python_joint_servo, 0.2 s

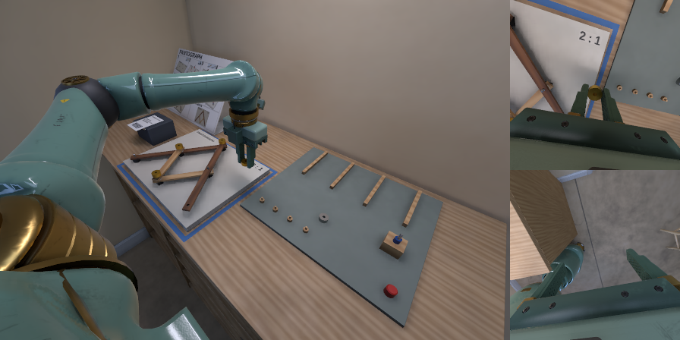R joints 170 83 -133 106 164 -147 83, 381 -469 1098, 0 0 -100, 0 -100 0, 110. L joints 111 70 -98 101 129 -110 69, 484 400 956, 1 0 -100, 4 -100 0, 25. Torso joints 262. Base. Camera 160 59 1307, 56 53 -63, 69 -73 0
right.servo_j([2.962, 1.447, -2.318, 1.859, 2.869, -2.573, 1.453])
right.gripper.move(0.110)
left.servo_j([1.931, 1.217, -1.708, 1.766, 2.250, -1.918, 1.206])
left.gripper.move(0.025)
torso.move(0.262)
base.move(0.000, 0.000, 0.000)

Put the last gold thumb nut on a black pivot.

right.servo_j([2.962, 1.447, -2.319, 1.859, 2.869, -2.573, 1.454])
left.servo_j([1.925, 1.344, -1.691, 1.751, 2.250, -1.955, 1.103])
left.gripper.move(0.000)
